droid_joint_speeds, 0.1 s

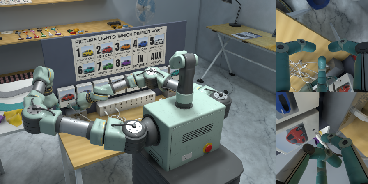R joints 96 -13 -110 63 -146 47 112, 666 254 128, 71 45 -54, -70 42 -57, 19, tips 0 29 102, 7 2 146, -15 7 151. L joints 103 56 -92 83 -127 124 44, 524 408 168, 0 0 -100, 50 87 0, 28, tips 0 22 132, 19 -11 132, -19 -11 133. Torso joints 281. Base. Camera -667 623 924, 76 -45 -47, -51 -86 0

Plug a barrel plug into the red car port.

[-0.02, -0.07, 0.02, -0.18, 0.16, -0.04, -0.13, 0.97, 0.000, 0.000, 0.000, 0.000, 0.000, 0.000, 0.000, 0.000, 0.000, 0.00, 0.00, 0.00, 0.00, 0.00, 0.00, 0.00, 0.80, 0.000, 0.000, 0.000, 0.000, 0.000, 0.000, 0.000, 0.000, 0.000, 0.000, 0.000, 0.000, 0.00]
